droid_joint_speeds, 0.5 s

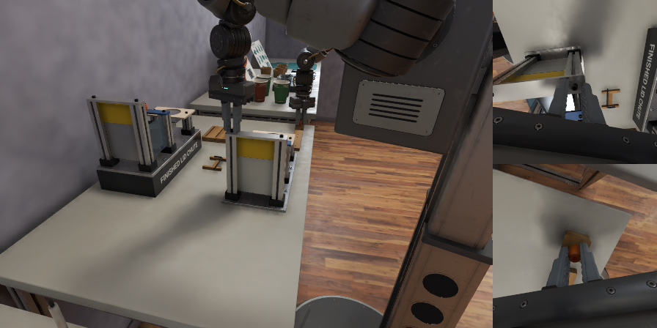R joints 86 60 -124 75 -53 6 -29, 474 -570 837, 0 -1 -100, -68 -74 0, 17. L joints 110 10 -112 120 -65 8 106, 419 79 1031, 0 0 -100, 100 -4 0, 20. Torso joints 805. Base. Camera 14 666 1301, 46 -75 -47, -85 -53 1

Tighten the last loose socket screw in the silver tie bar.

[0.00, 0.00, 0.00, 0.00, 0.00, 0.00, 0.00, 1.00, -0.06, 0.02, 0.09, -0.01, -0.10, -0.01, 1.78, 1.00, -0.002, 0.000, 0.000, 0.000]
